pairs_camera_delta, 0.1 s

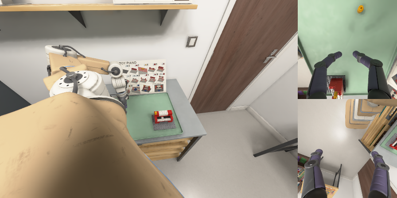R 334 213 65, 0 70 72, -53 -61 59, 126, tips 0 -74 146, 0 74 147. L -164 71 708, 0 69 72, -14 -71 69, 28, tips 0 22 146, 0 -22 147. Base. Head 58 46. Camera 651, 0 -70 -72

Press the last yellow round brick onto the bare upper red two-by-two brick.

R: position x=+0 y=+0 z=+0 rotation rx=+0.0 ry=+0.0 rz=+0.0 | L: position x=-52 y=+2 z=+20 rotation rx=-0.1 ry=-0.4 rz=-0.3 grip=-1 index index_x=+0 index_y=+0 index_z=+0 | base forward=+0 left=+0 turn_left=+0.0
